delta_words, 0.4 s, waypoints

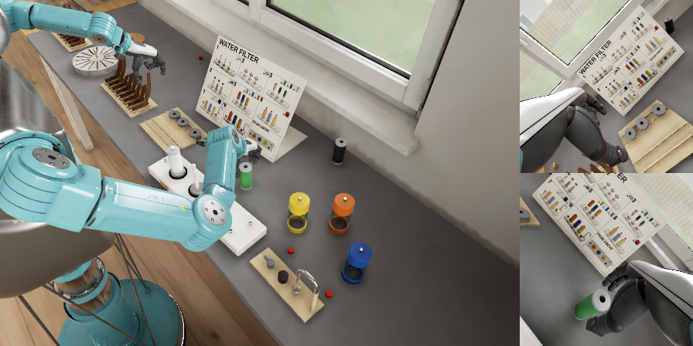R -45 855 828, 0 100 0, 58 0 81, 65, tips 15 7 124, 24 87 125, 6 87 125. L -364 714 1113, 0 100 0, -77 0 -64, 50, tips 15 -2 124, 15 -90 125, 6 -44 74. Base. Camera 948, 0 73 68, 100 0 0

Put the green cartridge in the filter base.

R left 1 down 17 away 1 tipaway 0 open 1t500500500i500500500m500499500 L open 1i500500500m500500500 B500500500
